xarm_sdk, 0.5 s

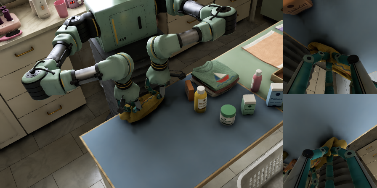R 433 -160 922, -10 8 -99, -92 -40 6, 5, tips 0 -12 146, 6 5 145, -11 5 145. L 405 -34 908, -8 -10 -99, 99 -12 -6, 6, tips 0 13 145, 10 -3 143, -7 -7 143. Base. Camera 1143 -354 1704, -68 23 -70, 43 89 -12
right.set_servo_cartesian([433.1, -160.2, 921.8, 176.6, 6.2, -67.0])
right.set_gripper_position(31)
right.move_thumb(0.0, -11.6, 146.3)
right.move_index(6.4, 4.8, 144.7)
right.move_middle(-11.0, 5.5, 145.5)
left.set_servo_cartesian([405.3, -33.9, 907.5, -176.3, 6.0, 83.5])
left.set_gripper_position(35)
left.move_thumb(0.0, 12.6, 145.1)
left.move_index(9.5, -2.6, 143.0)
left.move_middle(-7.1, -7.3, 143.4)
base.move(0.0, 0.0, 0.0)

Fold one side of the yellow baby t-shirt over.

right.set_servo_cartesian([464.5, -156.1, 892.3, 176.8, 6.1, -66.9])
right.set_gripper_position(0)
right.move_thumb(0.0, -3.9, 142.6)
right.move_index(0.2, -0.3, 140.8)
right.move_middle(-1.4, 0.8, 140.7)
left.set_servo_cartesian([429.9, -31.4, 883.1, -176.4, 6.1, 83.5])
left.set_gripper_position(0)
left.move_thumb(0.0, -3.2, 136.3)
left.move_index(-9.1, 4.5, 131.9)
left.move_middle(8.1, 4.9, 131.4)
